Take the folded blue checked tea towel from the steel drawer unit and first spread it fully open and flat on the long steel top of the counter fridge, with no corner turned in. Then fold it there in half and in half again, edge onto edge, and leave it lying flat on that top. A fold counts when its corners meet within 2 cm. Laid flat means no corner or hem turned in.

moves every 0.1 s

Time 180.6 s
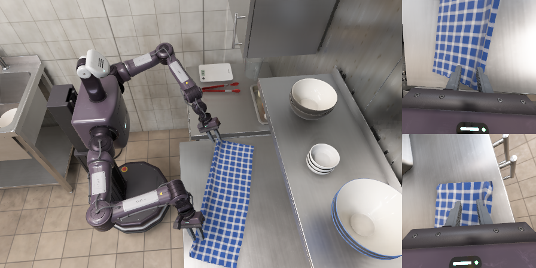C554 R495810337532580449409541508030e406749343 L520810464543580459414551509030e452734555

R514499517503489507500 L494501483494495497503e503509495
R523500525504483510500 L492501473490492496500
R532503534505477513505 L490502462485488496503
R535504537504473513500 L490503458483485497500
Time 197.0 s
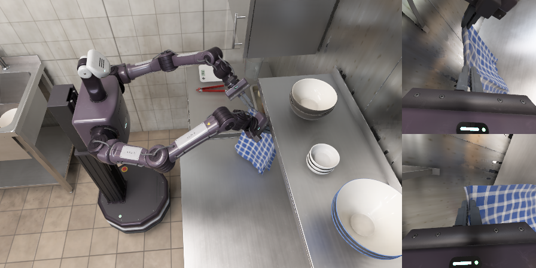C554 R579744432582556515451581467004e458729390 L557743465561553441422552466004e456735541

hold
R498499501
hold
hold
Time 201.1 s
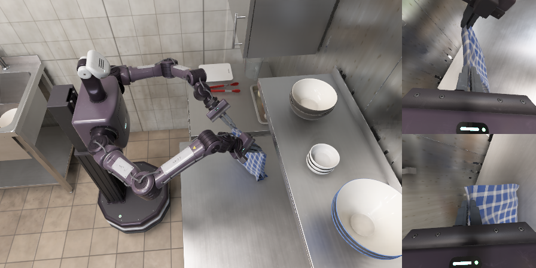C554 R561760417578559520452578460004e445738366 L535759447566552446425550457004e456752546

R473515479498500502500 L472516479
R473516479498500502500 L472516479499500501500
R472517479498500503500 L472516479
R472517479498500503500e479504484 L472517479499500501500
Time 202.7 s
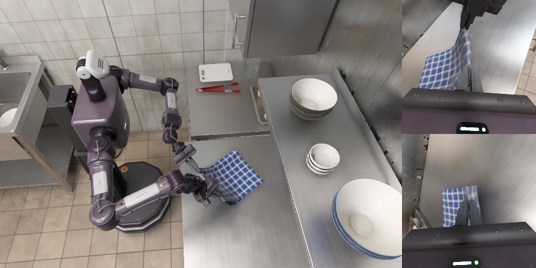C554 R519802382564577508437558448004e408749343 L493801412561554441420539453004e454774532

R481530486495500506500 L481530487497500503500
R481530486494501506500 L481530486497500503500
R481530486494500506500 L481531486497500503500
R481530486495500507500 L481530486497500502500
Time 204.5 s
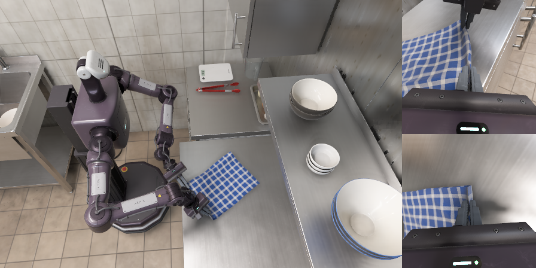C554 R504824372551586498430541442004e401750342 L478823403557554438418531451004e451781526

R461498516 L460499516
R462498516 L461499516
R463500516e475500499 L462500515
R464500515e475502501 L464501514500500500496
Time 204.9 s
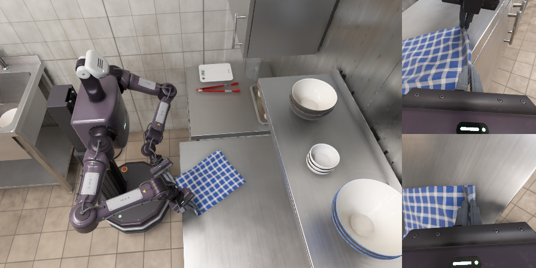C554 R487824379552586498430541442004e389749341 L461823410557554438418531451004e451782531

R470499512 L470500512
R477500510 L477499509500500500509
R487500506 L487500505
hold
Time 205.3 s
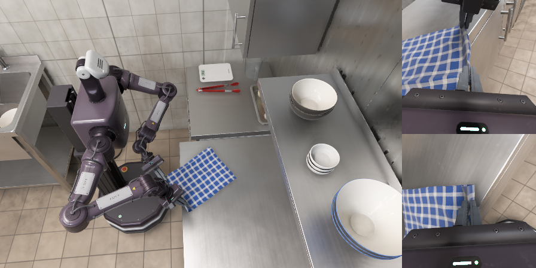C554 R477824383552586498430541442004e381749342 L451823414557554438418531451003e451781531

hold
L499499501
hold
L499499501500500500509
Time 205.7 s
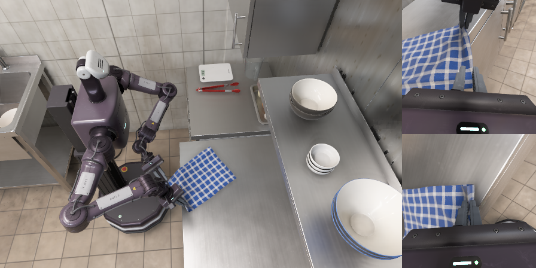C554 R477824383551586498430541442004e381749342 L451823414557554438418531451013e451782531

hold
L499499501500500500506
L498494502
L497487503
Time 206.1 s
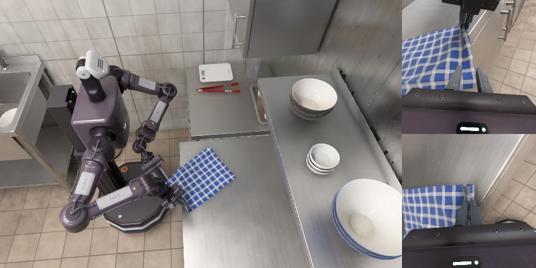C554 R477824383551586498430541442004e381749342 L451822414557554438418531451028e450782532

L498479505499500501500
L502473508499499502500
L514476512498497504500
L528483517497496506496e476530517
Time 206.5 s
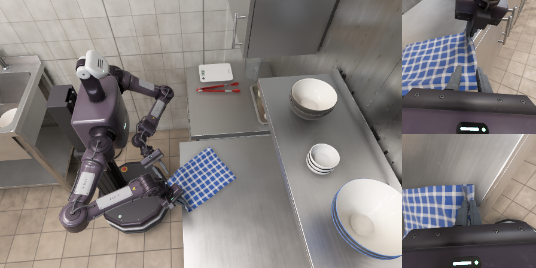C554 R477824383551586498430541442004e381749342 L453812417556555438418527449028e444793536

L538488521495495507500e477525518
L544491523494494508494e482517516
L546492522493495507500e489508514
L546493519493496506497
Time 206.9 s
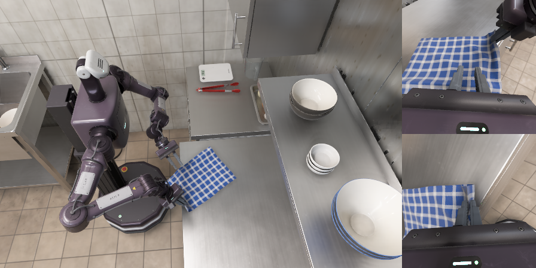C554 R477824383551586498430541442004e381749342 L472808426554556438420512441022e436801544

L545496516494496505500
L544498513494497504496
L544500509495497503500
L543503505497498502496e506495495
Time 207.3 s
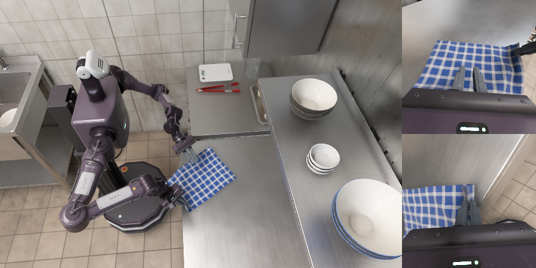C554 R477824383551586498430541442004e381749342 L493808432553555436423501437015e437798547

L541506500498499501500
L541508498498499501500
L541509496
L541510494500500500495
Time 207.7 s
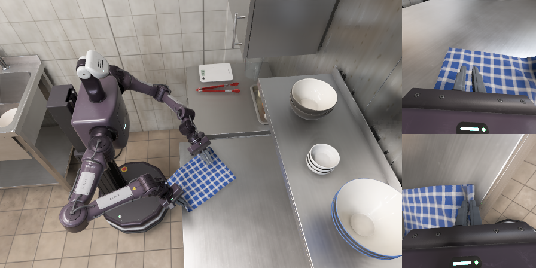C554 R477824383551586498430541442004e381749342 L512811431553554435423498436011e441795542

L540511493500500499500
L539511493500500498495
L539511494500500498500
L537509495499500498500
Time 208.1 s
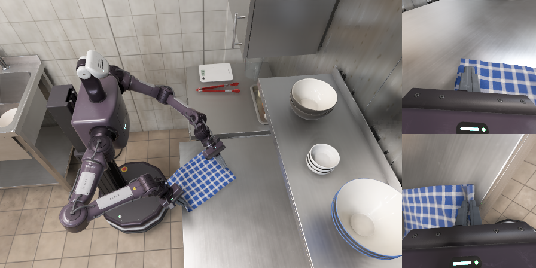C554 R477824383551586498430541442004e381749342 L531817427554554435423499436000e447789533

L522505497
L506501500
hold
L498499501
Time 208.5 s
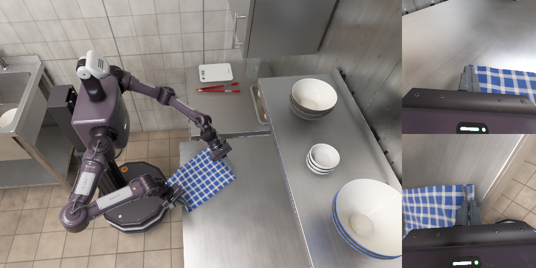C554 R477824383551586498430541442004e381749342 L537819426554553434423500436000e448787529

hold
L499501499
L502508491500501500500
L504514483500502500500
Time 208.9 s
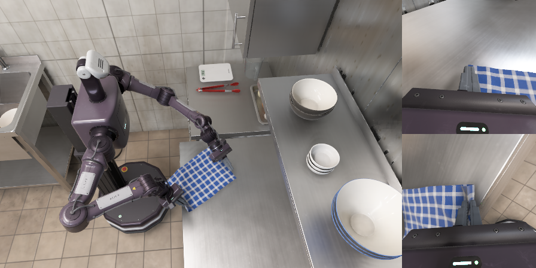C554 R477824383551586498430541442004e381749342 L538820425554553434423500437000e448786527

L504515483500502500500
L503513489
L502509493500501499500
L503504494
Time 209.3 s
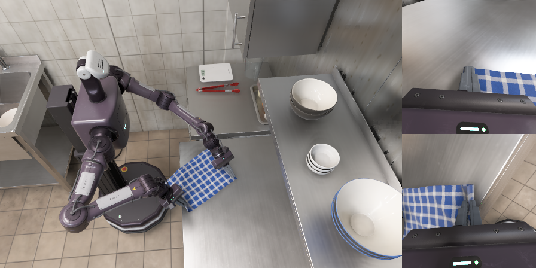C554 R477824383551586498430541442004e381749342 L540826418552552433421500439000e449784518

L505504492
L506503489500500501510
L504502489501500501508
L499499491501500501534
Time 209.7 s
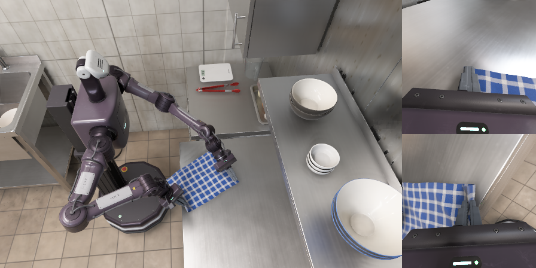C554 R477824383551586498430541442004e381749342 L543826413552552432421500439000e449780510

L488491495
L480484499e498514517
L485488502
L494495502
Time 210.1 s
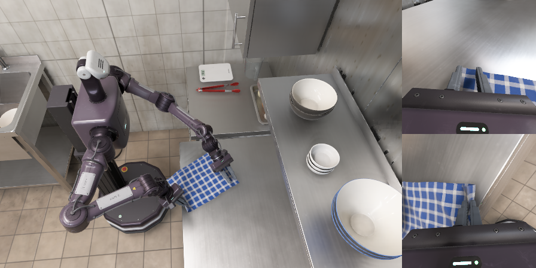C554 R477824383551586498430541442004e381749342 L537822412552553433421500439034e449783514

hold
hold
hold
hold
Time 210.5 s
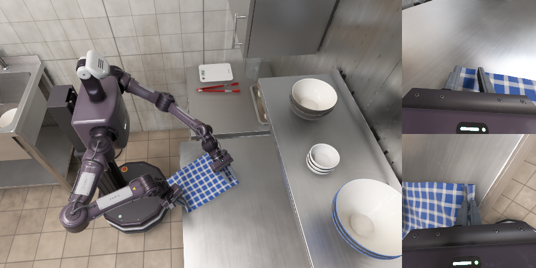C554 R477824383551586498430541442004e381749342 L537822412552553433421500439034e449783514

hold
hold
hold
L501502498499503500497
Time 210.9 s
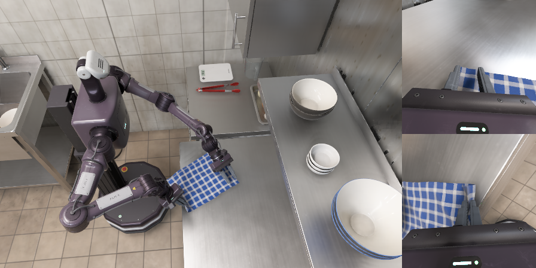C554 R477824383551586498430541442004e381749342 L537822412551553432420499439034e449783514

L502506496498507501496
L502507496499507501500
L501506498500505501500
L500505499
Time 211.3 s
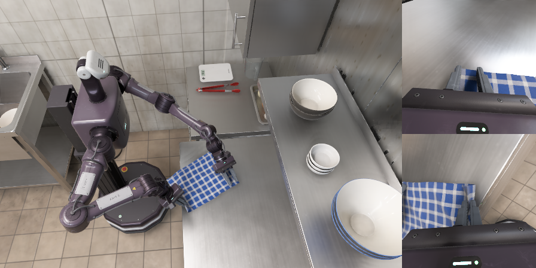C554 R477824383551586498430541442004e381749342 L539826410544553427415497447030e449778508

L498504501500501500500
L498503502
hold
hold
hold
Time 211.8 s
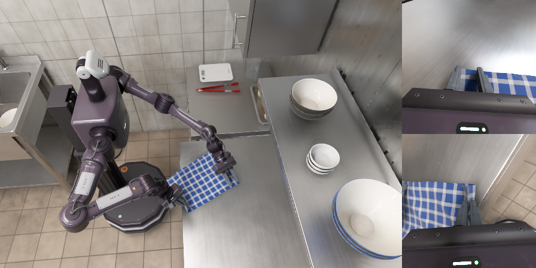C554 R477824383551586498430541442004e381749342 L539826409544552427415498447030e449777506

hold
hold
Le502493499
hold
Le503492499
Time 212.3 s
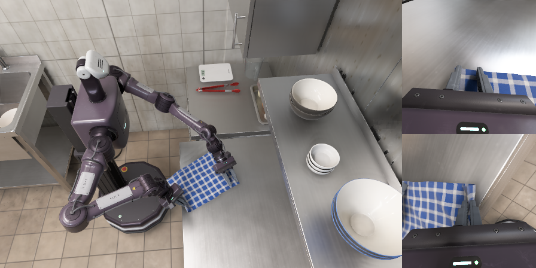C554 R477824383551586498430541442004e381749342 L539826409544552427415498447030e450775506

hold
Le503491499
hold
L498502503499500503500e501492496
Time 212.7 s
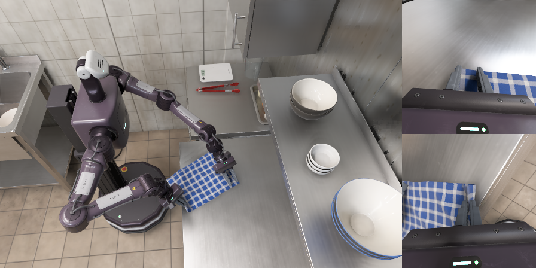C554 R477824383551586498430541442004e381749342 L539826409544552426415497447030e451772508

L497502502497500506500
L498501502498500506500
hold
L497502502
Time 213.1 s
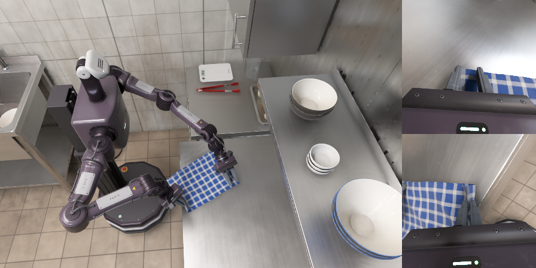C554 R477824383551586498430541442004e381749342 L539826409541552425415491448030e452770506

L497502502500499501496
hold
L497502502500500501495
hold
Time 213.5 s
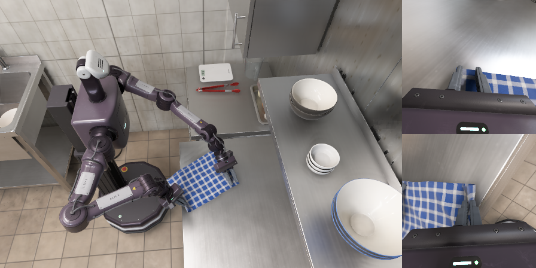C554 R477824383551586498430541442004e381749342 L540826410541552425415490447025e452770506

L496502502501500500497
L496502501
L495502501500500501496
L495502501
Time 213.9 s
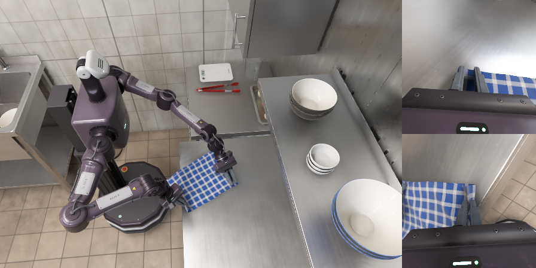C554 R477824383551586498430541442004e381749342 L539826409541552425415491448018e452770507

L495501501500500501495
L495501500
L495501500500500500493
L494501500500500500493
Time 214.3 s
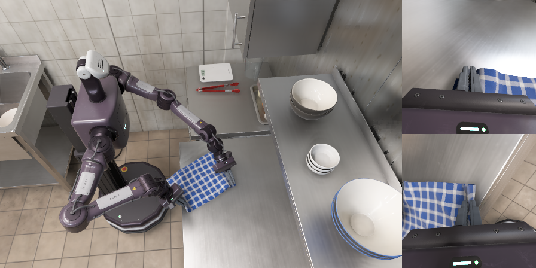C554 R477824383551586498430541442004e381749342 L538826409541552425415491448002e452771508

L495500500501500501495
L494500499
L493500498500500500500
L494500499
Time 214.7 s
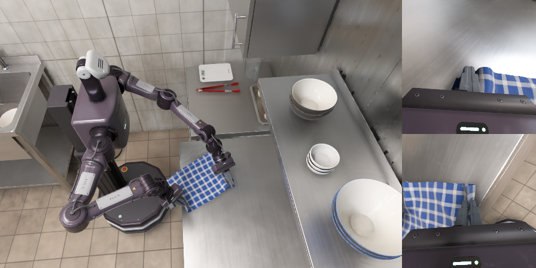C554 R477824383551586498430541442004e381749342 L537826408541552425415491447000e452771509

hold
hold
L498500502
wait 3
Le501495496
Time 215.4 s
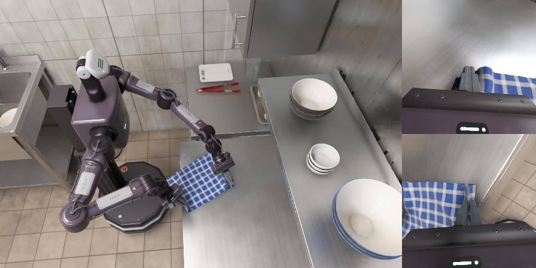C554 R477824383551586498430541442004e381749342 L536826408541552425415490447000e452771509

hold
L500501503
L504502505
L508503508
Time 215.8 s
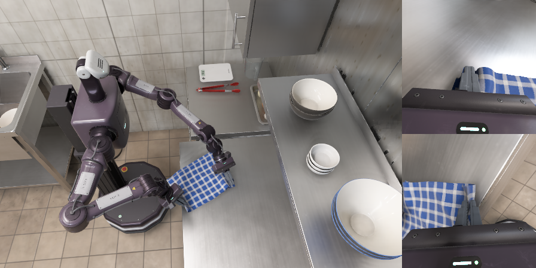C554 R477824383551586498430541442004e381748342 L538826409540552425415490448000e452770508

L512504510
L512500510e496494483
L507493508
L501488504501499501525
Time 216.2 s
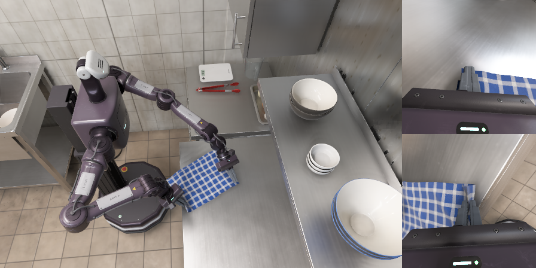C554 R477824383551586498430541442004e381749342 L542825411540553425415490448000e452768505

L494488500
L488493498499500500540
L487496496499500501540
L487497495500500501540
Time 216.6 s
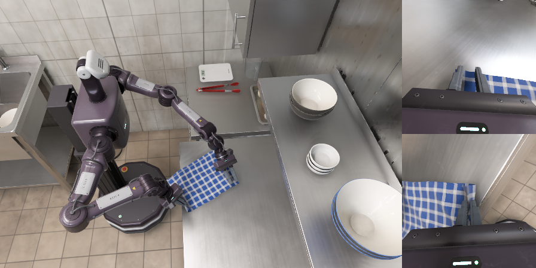C554 R477824383551586498430541442004e381749342 L538822409540553425416489447030e454766510

L487497495500500501540
L489498497499500501537
hold
hold
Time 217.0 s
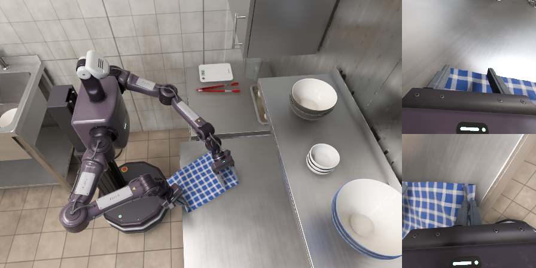C554 R477824383551586498430541442004e381749342 L535822408540553425416487447075e454767513

hold
hold
L498504499
L498509498
L497508499
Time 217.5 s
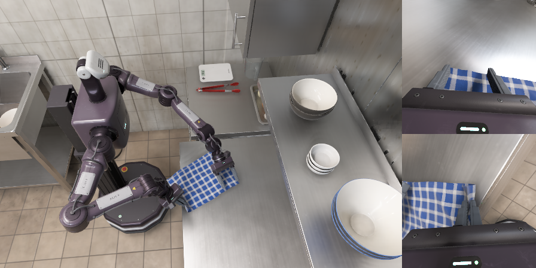C554 R477824383551586498430541442004e381749342 L535824407539553425416487447075e454768511

L496505500
L495502499
L493502499
L492502498
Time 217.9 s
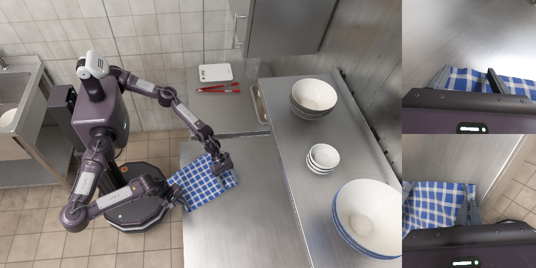C554 R477824383551586498430541442004e381749342 L534825406540552425416488447075e453768511

L493502498
L495502499
hold
L497502501
hold
L497500501
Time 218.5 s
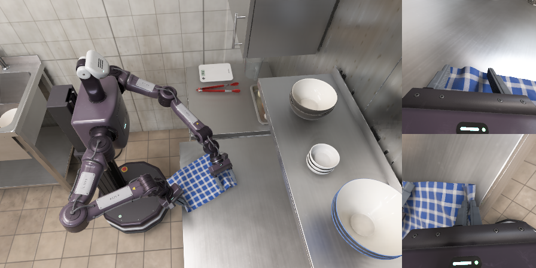C554 R477824383551586498430541442004e381749342 L533825405540552425416488447075e453769511

L498492502
L500485503501500501481
L503486504501500499500
L505494506501501498463
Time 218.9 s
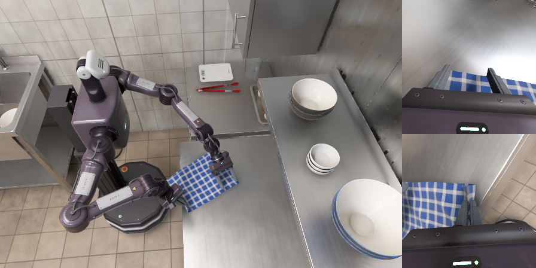C554 R477824383551586498430541442004e381749342 L533821406540553425416489447068e454766512

L507499507501501498500
L508500507501500498466
L508501507501500498500
L507502508502500498475
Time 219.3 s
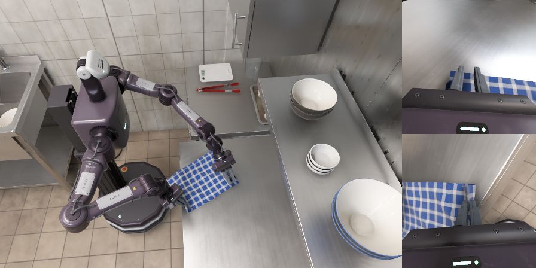C554 R477824383551586498430541442004e381749342 L537821408541553426415492447019e454766511

L506502507502500498500
L506502506501500498500
L504506505
L501509504
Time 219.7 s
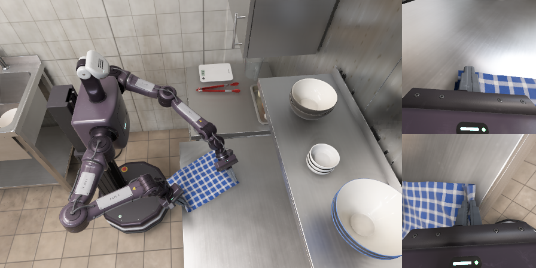C554 R477824383551586498430541442004e381749342 L541824411542554427415495447000e453766508

L499510502
L498509502500500499500
L497506502
hold
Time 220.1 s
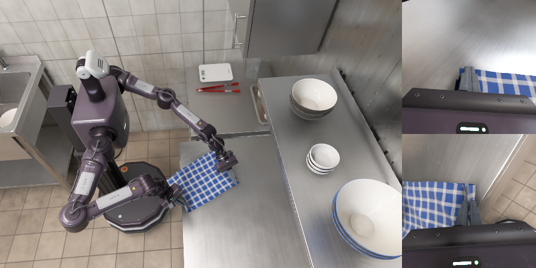C554 R477824383551586498430541442004e381749342 L541826411543553427415496448000e452768506

hold
hold
hold
Re504493500
Re504487501
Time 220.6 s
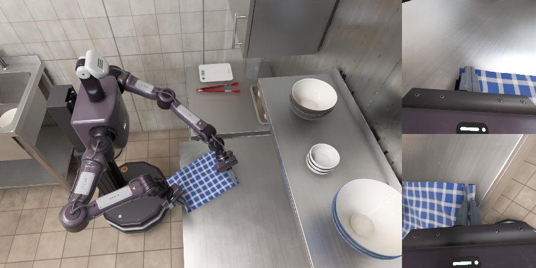C554 R477824383551586498430541442004e382747342 L541826411543552426415496448000e452768506

Re505489500
Re505491500
Re505491500
Re504489501
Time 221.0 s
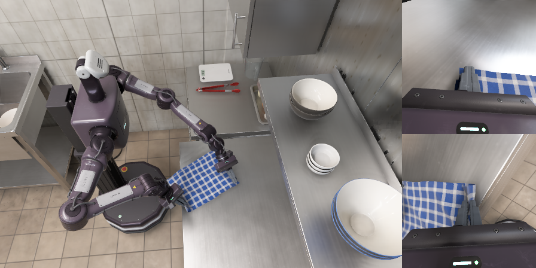C554 R477824383551586498430541442004e383742342 L541826411543552426415496448000e452768506

Re504489501
Re505490501
Re505489501
Re504491501
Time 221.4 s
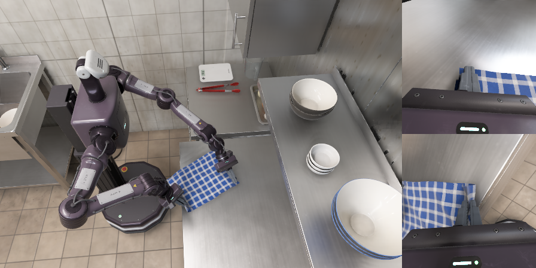C554 R477824383551586498430541442004e385737343 L541826411543552426415496448000e452768506

Re506488502
Re506487502
Re505489502
Re506487503
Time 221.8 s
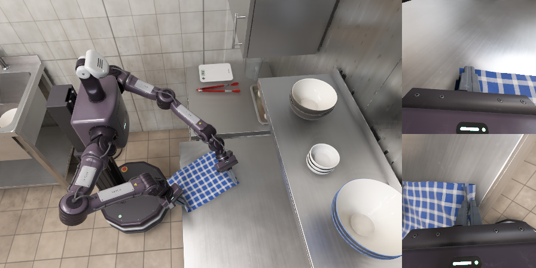C554 R477824383551586498430541442004e387732344 L541826411543552426415496448000e452768506

Re508485504
Re506488503
L498504502
L498502502
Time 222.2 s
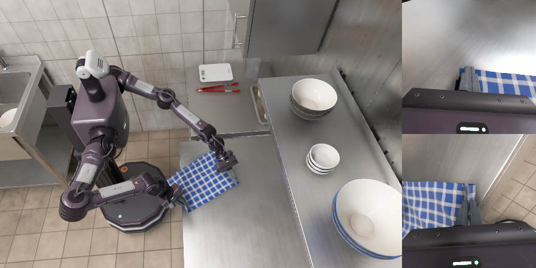C554 R477824383551586498430541442004e389726345 L541826411543552426415496448000e452768506

L498500502
R499498501 L498498503
L497497504
L498497509501500500500
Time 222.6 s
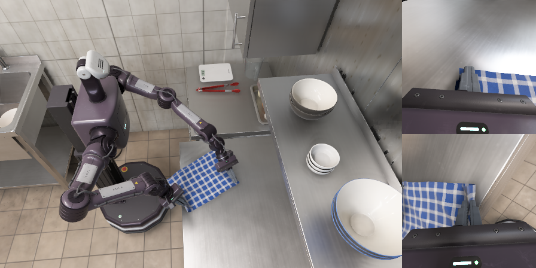C554 R477824383551586498430541442004e388726345 L541826411543553427415496448000e453767508

L498497517502500499500
L498500520502500498500
L498504517501500498500
L498507510
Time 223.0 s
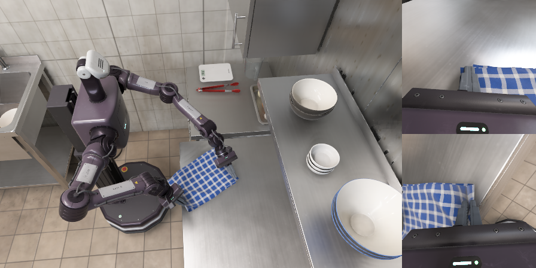C554 R477823383551586498430541442004e388726345 L541826418544554428415499447000e455767517

L498509505
R500498501 L498510503
R502493502
R504486502
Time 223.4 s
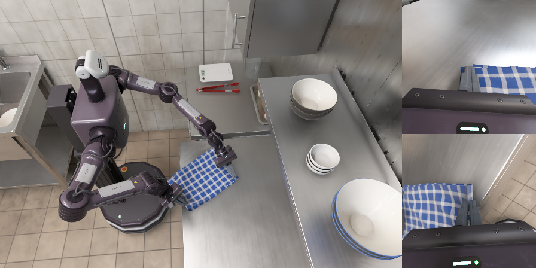C554 R477822384552586498430541442004e388726345 L541826419544552427415500448000e455768517

R504480503
R505477504
R506476504
R507475505
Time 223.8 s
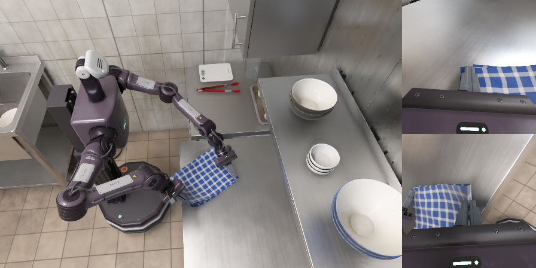C554 R479812385551586498430541442004e387726345 L541826419544552427415499448000e455768517

R508472505
R510469506
R513466508e516516495
R514466508e522514497
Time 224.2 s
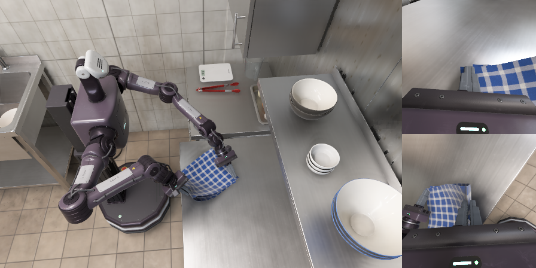C554 R484799388552586498430541442004e391730344 L541826419544552427415499448000e455768517

R513470508e518497501
R512475507e514481507
R511480507e510477508
R510483508
